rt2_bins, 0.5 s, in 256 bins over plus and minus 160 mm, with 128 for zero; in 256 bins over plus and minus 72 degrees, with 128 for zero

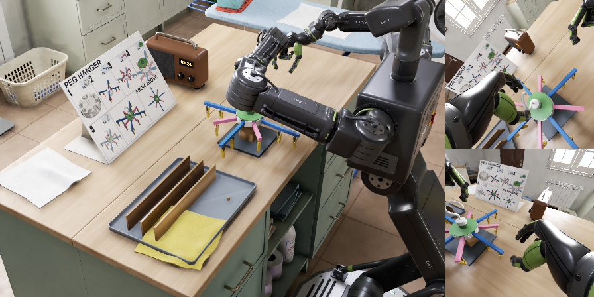R 482 -277 172, 0 50 -86, 98 15 9, 38, tips 15 20 124, 24 73 125, 7 74 125, -9 40 66, -21 39 60. L 492 -43 220, 0 0 -100, -95 31 0, 52, tips 15 -13 124, 24 -80 125, 6 -80 126, -10 -40 66, -22 -39 60. Base. Camera -228 1393 1162, 40 -69 -60, -87 -50 0

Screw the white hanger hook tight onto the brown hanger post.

0 128 128 128 128 128 128 152 128 128 128 128 128 128 128 128 128 128 128 128 128 128 128 129 128 129 128 127 216 117 128 128 128 128 128 128 128 128 128 128 128 128 128 128 128 128 128 128
